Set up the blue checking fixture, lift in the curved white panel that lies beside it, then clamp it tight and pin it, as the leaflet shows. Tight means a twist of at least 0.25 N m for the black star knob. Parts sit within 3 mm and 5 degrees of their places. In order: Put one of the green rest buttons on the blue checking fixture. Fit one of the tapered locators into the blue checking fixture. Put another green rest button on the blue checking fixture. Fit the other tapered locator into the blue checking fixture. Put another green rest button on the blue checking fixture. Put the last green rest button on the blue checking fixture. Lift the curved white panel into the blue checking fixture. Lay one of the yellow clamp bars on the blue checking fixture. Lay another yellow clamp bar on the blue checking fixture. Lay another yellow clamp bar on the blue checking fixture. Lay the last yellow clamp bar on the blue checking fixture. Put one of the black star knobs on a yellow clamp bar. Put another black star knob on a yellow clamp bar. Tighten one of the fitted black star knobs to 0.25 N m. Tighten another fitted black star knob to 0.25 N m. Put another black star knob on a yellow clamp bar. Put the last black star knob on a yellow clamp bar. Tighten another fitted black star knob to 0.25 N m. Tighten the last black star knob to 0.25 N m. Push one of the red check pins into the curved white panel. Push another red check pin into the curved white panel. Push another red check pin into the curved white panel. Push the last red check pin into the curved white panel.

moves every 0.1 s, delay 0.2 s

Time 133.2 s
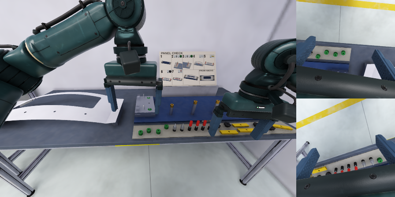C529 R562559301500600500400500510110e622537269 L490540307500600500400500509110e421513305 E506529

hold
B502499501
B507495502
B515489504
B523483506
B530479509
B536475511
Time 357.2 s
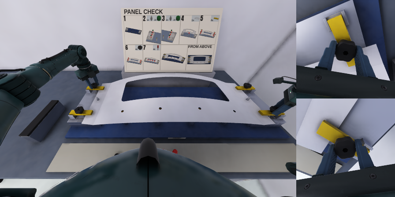C546 R659601326501600499581500558035e630547257 L411601376499600500572500570035e404545302 E500546

R496500501502552500500 L499500501500553499500
R497500501502530500500 L499500501500532499500
R497500501502510500500
hold
hold
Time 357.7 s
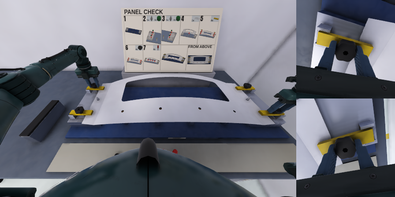C546 R659601326500600499600500492035e630548257 L411601376500600500600500506035e404544302 E500546

R499500500500500500500 L499500500500500500500
hold
hold
hold
R500500500500500500500 L500500500
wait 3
R500500500500500500523 L500500500500500500523
hold
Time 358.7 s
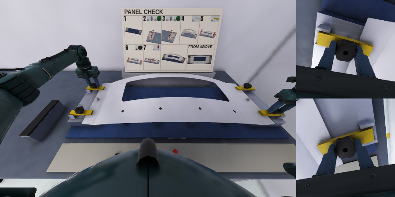C546 R659601326500600499600500491035e631548257 L411601376500600500600500506035e404544302 E500546

hold
hold
hold
hold
R500500500500498500500 L500500500500499500500
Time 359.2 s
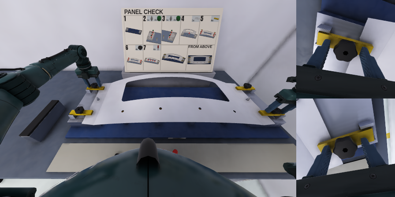C546 R659601326500600499600500491058e631548257 L411601376500600500600500506058e404544302 E500546

R499500501501480500500 L500500500500481499500
R498500501501457500500 L499500501500458499500
R498499501500443500500 L499500501499444500500
R499500501500440500500 L500500501499441500500
R500500501500440500500 L500500500500440500500e499500500
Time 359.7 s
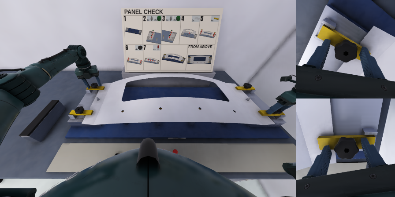C546 R658601326500600500591500541058e631547256 L411601377500600500585500553058e405545302 E500546

R500500499499440499500 L500500500500440500500
R500500499499440499500 L500499500500440500500
R500501500499440500500 L500500500499440500500
R500500500499441500500 L500500500499440500500e501499500
R500499500499440500500 L500500500499440500500
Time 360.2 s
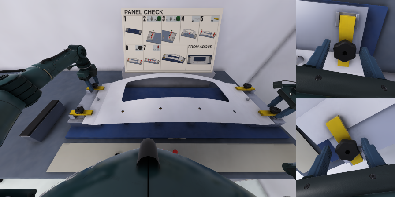C546 R658601326500600500506500600058e631547256 L411601377500600500492500600058e405546302 E500546

R500500500500440500500 L500500500500440500500
R500500501500440500500e501495500 L500500500500440500500
R500500500499440500500 L500500500500440500500
R500499500499441500500 L500500500499440499500
R500501500499441500500 L501501500499441499500e501499500
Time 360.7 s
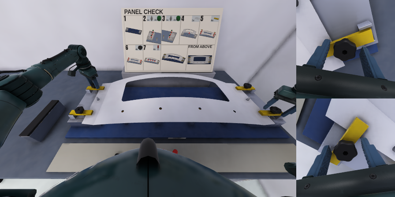C546 R658601327500600500414500551058e631546256 L411601377499600500408499538058e405546302 E500546

R500501500499440500500 L500500500500441500500
R500500500499440500500 L500499500500440500500
R500499500500440500500 L500500499499440500500
R500500500500441500500 L500501500499441500500
R500500500500441499500 L500500500500441500500
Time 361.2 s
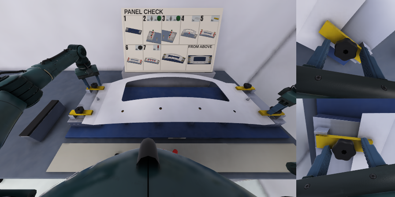C546 R658600327500600500415500447058e631546257 L411601377500600500423500436058e405547302 E500546

R500500500500440499500 L500500500500440500500e499499500
R500500500499440500500 L499500500500440500500
R500500500499440500500 L499500500500440500500
R500500501500441500500 L500500500500441500500
R500500500500460500500 L500500500500459500500
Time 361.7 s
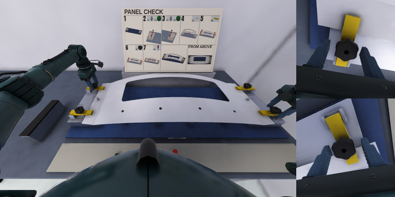C546 R658601327500600500508500400058e631546257 L411601377500600500521500402058e405547302 E500546

R500500500500483500460 L501500500500482500460
R500500500500496499460 L500500500500497500460
R500500500500500499460 L500500500500501500460
R500500500500501500460 L500500500500501500460
R500500500500500501462 L499500501500500500463
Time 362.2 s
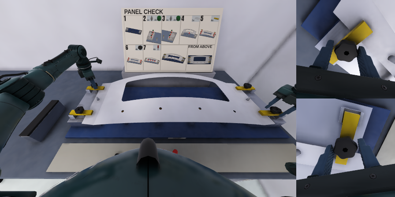C546 R658601327500600500543500410042e631546256 L411601377500600500555500416041e406548302 E500546

hold
R500500500500502500500 L499500501500501500500
R500500500500520500500 L499500501500520500500
R500500500500543501500e500497501 L499500501501543500500
R500500499501556501500 L499500501501557500500
R500500499501560501500 L499500501501560500500e498494500
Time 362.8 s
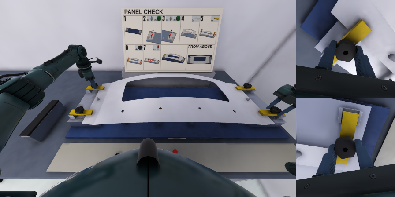C546 R658601327501600500533500405035e631547256 L411601376500600500546500411035e406548302 E500546

R500500499501561501500 L499500501501561500500
R500500498501559500500 L499500501501559500500
R500500497501548500500 L499500501501548499500
R500500497501532500500 L499500501501533499500
R499500496501523500500 L499500501501524499500
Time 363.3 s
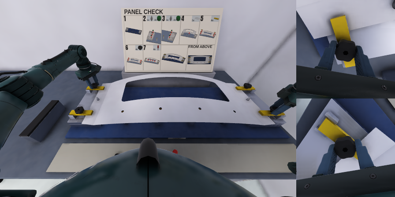C546 R658601327500600499428499431035e630547257 L411601376499600499439499421035e405547302 E500546

R499500496501521500500 L499500501501521499500
R499500496501520500500 L499500501501520499500
R499500496500521500500 L499500501501521499500
R499500496500533500500 L499500501501534499500
R498500495500549500500 L499500501501549499500
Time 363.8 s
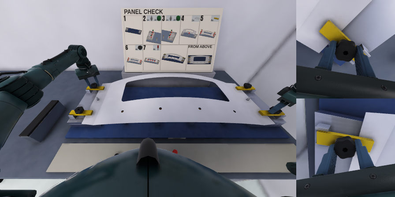C546 R658601327500600500407500463035e630547257 L411601376499600499414499450035e405547302 E500546

R498500495500558500500 L499500501501558499500e499496500
R497500495500560500500 L499500501501560499500
R497500495500560500500 L499500501501561499500
R496500496500560501500 L499500501501561499500
R495500496500560501500 L499500501501561499500
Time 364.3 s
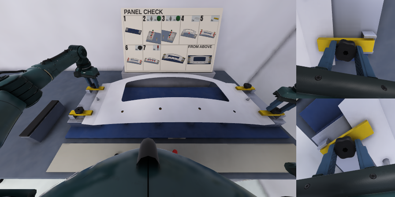C546 R659601327500600501411500546035e630547257 L411601376499600500405499531035e404546302 E500546

R495500496500560501500e501497495 L499500501500561499500
R495500497501559501500e502496496 L499500501500561499500
R494500498501560501500 L499500501500561499500e501495502
R494500498501560501500 L499500501500561499500
R494500499502560501500 L499500501500561499500
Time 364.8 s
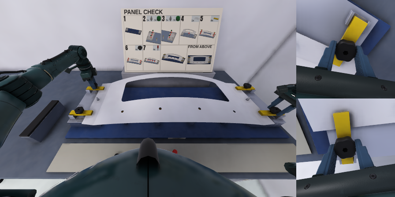C546 R659601327501600500499500600035e630547257 L411601376499600500484500599035e404546302 E500546

R495500500502559501500 L499500501500560499500
R495500500502560501500 L499500501500561499500
R495500501502560500500 L499500501500561499500
R496500501502558500500 L499500501500559499500e501495501
R497500501502540500500 L499500501500541499500
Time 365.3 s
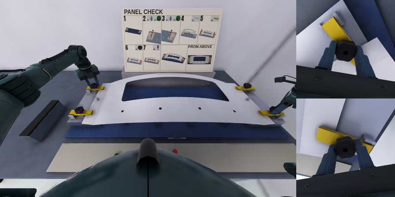C546 R659601326500600498593500537035e630548258 L411601376499600500586500551035e404545302 E500546

R497500501502517499500 L499500501500518499500
hold
hold
R499499500500500500500 L499500500500500500500
hold
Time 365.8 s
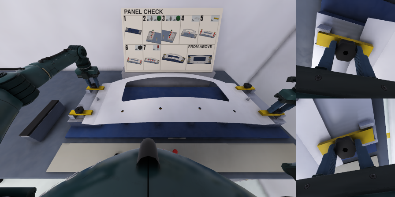C546 R659601326500600499599500490035e630548257 L411601376500600500600500505035e404544302 E500546

hold
hold
R500500500500500500500 L500500500
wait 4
R500500500500500500523 L500500500500500500523
hold
hold
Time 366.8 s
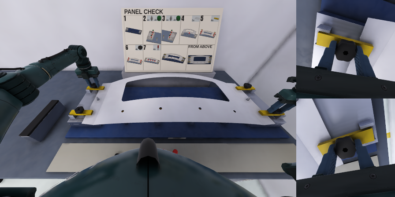C546 R659601326500600499599500489035e631548257 L411601376500600500600500505035e404544302 E500546

hold
hold
hold
R499500501501488500500 L500500500500490500500
R498500501501465500500 L499500501500467499500
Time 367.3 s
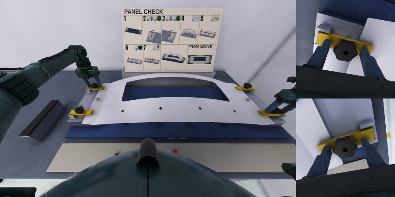C546 R659601326500600499599500489058e631548257 L411601376500600500600500505058e404544302 E500546

R498500501500448500500 L499500501499448499500
R499500501500441499500 L499500501499441500500
R500500500500440500500 L500500500499440500500
R501500499499440500500 L501500500500441500500e499499500
R500500500499441500500 L500500500500441500500
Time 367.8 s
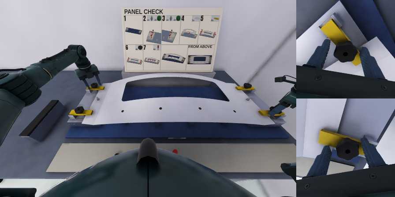C546 R658601327500600500579500561058e631548256 L411601377500600500569500572058e405545302 E500546

R500500501499440500500 L500499500500440500500
R500500500500440500500 L500500500499440500500
R500500500500440500500 L500500500499440500500
R500500500499441500500 L500500500499440500500e501498500
R500500500499441500500 L500500500500441500500
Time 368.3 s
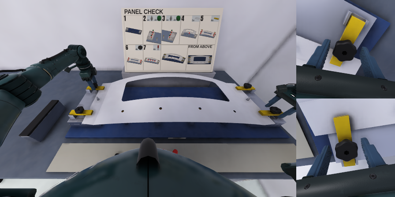C546 R658601327500600500482500598058e631548257 L411601377500600500468500595058e405545302 E500546

R500500500500440500500e501496499 L500500500500440500500
R500500500500440500500 L500500500500440499500
R500500500500440499500 L500500500499440499500
R500500500499440499500 L500501500499440500500
R500500500499440500500 L500501500499441500500e501501500
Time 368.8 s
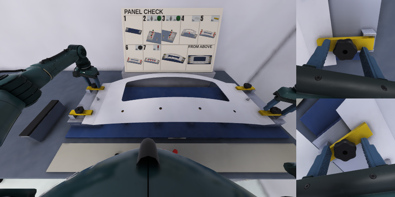C546 R658601327500600500402500519058e631547256 L411601377500600500400500505058e405546302 E500546

R500500500499440500500 L500500500500440500500
R500500500499441500500 L500499500500440500500
R500500500500440500500 L500500499499440500500e500499500
R500500500500440500500 L500500500499441500500
R500500499500440499500 L500500500500440500500
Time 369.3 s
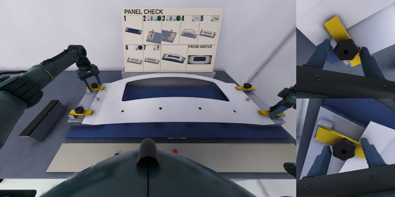C546 R658601327500600500437500422058e631547257 L411601376500600500449500414058e405546302 E500546

R500500500499440499500 L500500500500440500500
R500500500499440500500e500497501 L499500500500440500500
R500500501499451500500 L500500500500451500500
R500500500500474500500 L501500500500473500500
R500500500500492500460 L500500500500492500460
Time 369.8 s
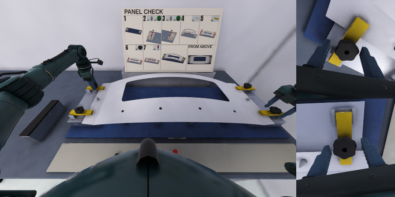C546 R658601326500600500535500406058e631546256 L411601377500600500548500412058e405547302 E500546

R500500500500499500460 L500500500500500500460
R500500500500500500460 L500500500500501500460
R500500500500500500460 L500500500500500500460
R500500500500501500490 L500500500500500500460
R500500500500501500490
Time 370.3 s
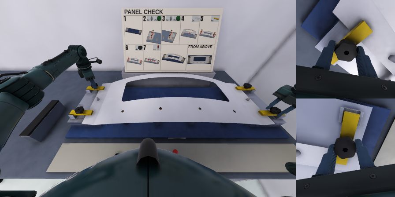C546 R658601327500600500542500409036e631547257 L411601376500600500554500416036e405548302 E500546

R500500500500511500490 L499500501501511500500
R500500500500534500500 L499500501501533500500
R500500500501546500500 L499500501501543500500
R501500499501537500500 L499500501501536500500
R501500499501526500500 L499500501501526500500e498496500
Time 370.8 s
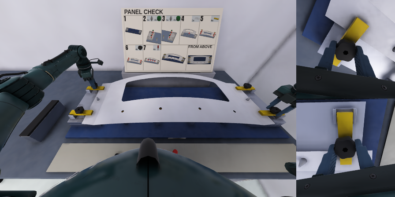C546 R658601327500600500504500400035e631547257 L411601376500600500520500402035e405548302 E500546

R501500498501521500500 L499500501501521500500
R500500498501521500500 L499500501501520500500
R500500498501520500500 L499500501501519499500
R500500498501528500500 L499500501501527499500
R500500498501544500500 L499500501501542499500
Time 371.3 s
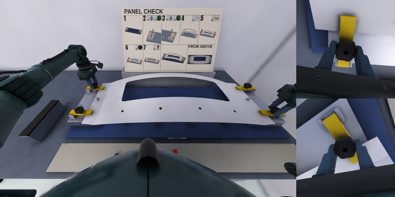C546 R658601327500600500466500406035e631547257 L411601376500600499484499401035e405546302 E500546

R500500497501556500500e502496497 L499500501501553499500
R500500497501560500500 L499500501501558499500
R499500496501561500500 L499500501501560499500
R499500496501561500500 L499500501501559499500e499497500
R498500495500561500500 L499500501501558499500
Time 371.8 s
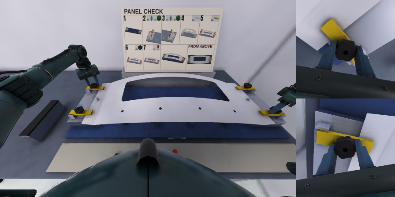C546 R658601327500600500403500477035e630547257 L411601376499600499410499456035e405546302 E500546

R497500495500562500500 L499500501501559499500
R497500495500561500500 L499500501501559499500
R496500495500561500500 L499500501501559499500
R495500496500561501500 L499500501501560499500e500497502
R495500496500560501500 L499500501500559499500
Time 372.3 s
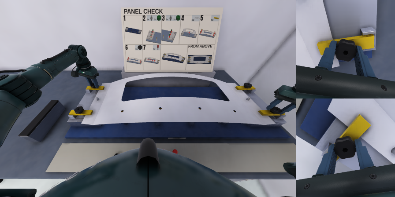C546 R659601327501600501436500577035e630548257 L411601376499600500417499556035e404546302 E500546

R494500497500560502500 L499500501500559499500
R494500497501561502500 L499500501500559499500
R494500498501555502500 L499500501500554499500
R494500499501544501500e502496498 L499500501500544499500
R494500500501534501500e502496496 L499500501500535499500e502496502
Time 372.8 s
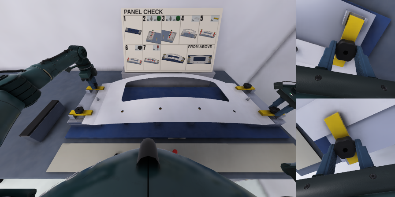C546 R659601327501600499538500592035e630549257 L411601376499600500506500600035e404546301 E500546

R495500500502531501500 L499500501500532499500
R495500500502531501500 L499500501500532499500
R495500501502531501500 L499500501500532499500
R495500501502524501500 L499500501500526499500
R496500501502513501500 L499500501500515499500
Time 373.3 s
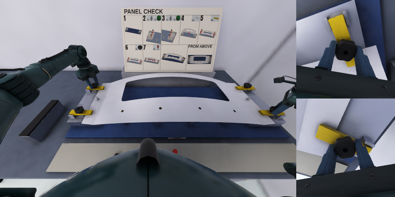C546 R659601326501600499580500560035e630548257 L411601376499600500556500583035e404544302 E500546

hold
hold
R499499500500500500500 L499501500500500500500
hold
hold
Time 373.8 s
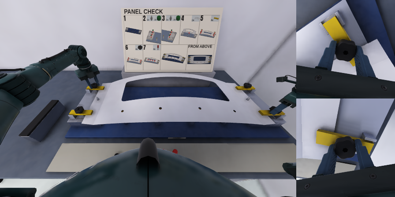C546 R659601326500600499589500546035e630548257 L411601376499600500569500572035e404545302 E500546

hold
R500500500 L500500500
hold
hold
hold
hold
